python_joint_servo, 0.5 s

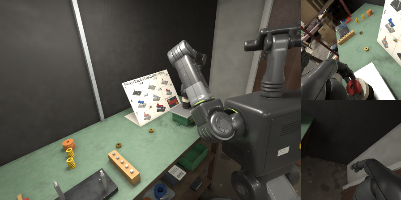R joints 112 75 -43 92 85 -115 13, 382 -483 334, 0 0 -100, 100 0 0, 96, tips 15 -12 123, 23 106 124, 6 106 125, -10 40 67, -21 39 60. L joints 142 3 -129 79 137 -110 172, 445 96 182, 0 1 -100, 50 -86 -1, 29, tips 14 -23 124, 24 -67 125, 6 -68 125, -10 -43 56, -22 -42 51. Torso joints 205. Base. Camera -298 551 553, 87 -26 -42, -31 -95 -7
right.servo_j([1.951, 1.317, -0.742, 1.606, 1.479, -2.016, 0.227])
right.gripper.move(0.096)
right.move_thumb(0.015, -0.012, 0.123)
right.move_index(0.023, 0.106, 0.124)
right.move_middle(0.006, 0.106, 0.125)
right.move_ring(-0.010, 0.040, 0.067)
right.move_little(-0.021, 0.039, 0.060)
left.servo_j([2.473, 0.054, -2.245, 1.386, 2.397, -1.927, 3.007])
left.gripper.move(0.029)
left.move_thumb(0.014, -0.023, 0.124)
left.move_index(0.024, -0.067, 0.125)
left.move_middle(0.006, -0.068, 0.125)
left.move_ring(-0.010, -0.043, 0.056)
left.move_little(-0.022, -0.042, 0.051)
torso.move(0.205)
base.move(0.000, 0.000, 0.000)

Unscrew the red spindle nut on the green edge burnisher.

right.servo_j([1.946, 1.320, -0.744, 1.608, 1.481, -2.010, 0.226])
right.move_little(-0.022, 0.039, 0.059)
left.servo_j([2.548, 0.156, -2.127, 1.699, 2.035, -1.744, 2.524])
left.gripper.move(0.038)
left.move_thumb(0.013, -0.019, 0.124)
left.move_index(0.024, -0.072, 0.125)
left.move_middle(0.006, -0.073, 0.125)
left.move_little(-0.022, -0.042, 0.050)
torso.move(0.206)
